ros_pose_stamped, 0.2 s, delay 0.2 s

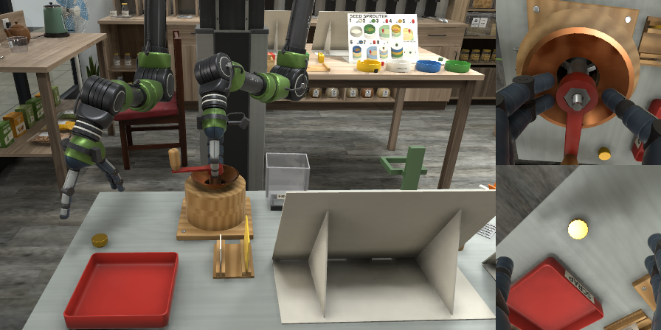R 558 -336 869, 0 0 -100, -82 57 0, 126, tips 0 -75 146, 12 74 147, -12 74 147. L 460 -56 899, -1 0 -100, 100 -1 -1, 46, tips 0 32 145, 12 -31 147, -12 -31 147. Base. Camera 1419 -36 1356, -90 6 -43, 6 100 1
right_pose: {position: {x: 0.5582, y: -0.3358, z: 0.8691}, orientation: {x: 0.462, y: -0.887, z: -0.002, w: 0.000}}
right_gripper: {position: 0.1261}
right_thumb: {thumb_x: 0.0000, thumb_y: -0.0754, thumb_z: 0.1457}
right_index: {index_x: 0.0115, index_y: 0.0745, index_z: 0.1468}
right_middle: {middle_x: -0.0115, middle_y: 0.0744, middle_z: 0.1466}
left_pose: {position: {x: 0.4596, y: -0.0561, z: 0.8987}, orientation: {x: -0.710, y: -0.704, z: 0.003, w: 0.001}}
left_gripper: {position: 0.0458}
left_thumb: {thumb_x: 0.0000, thumb_y: 0.0319, thumb_z: 0.1450}
left_index: {index_x: 0.0115, index_y: -0.0310, index_z: 0.1466}
left_middle: {middle_x: -0.0115, middle_y: -0.0310, middle_z: 0.1466}
base: {forward: 0.0000, left: 0.0000, turn_left: 0.000}

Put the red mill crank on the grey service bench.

right_pose: {position: {x: 0.5582, y: -0.3359, z: 0.8691}, orientation: {x: 0.462, y: -0.887, z: -0.002, w: 0.000}}
right_thumb: {thumb_x: 0.0000, thumb_y: -0.0753, thumb_z: 0.1457}
right_index: {index_x: 0.0115, index_y: 0.0743, index_z: 0.1469}
right_middle: {middle_x: -0.0115, middle_y: 0.0737, middle_z: 0.1461}
left_gripper: {position: 0.0333}
left_thumb: {thumb_x: 0.0000, thumb_y: 0.0258, thumb_z: 0.1451}
left_index: {index_x: 0.0115, index_y: -0.0233, index_z: 0.1466}
left_middle: {middle_x: -0.0115, middle_y: -0.0233, middle_z: 0.1466}
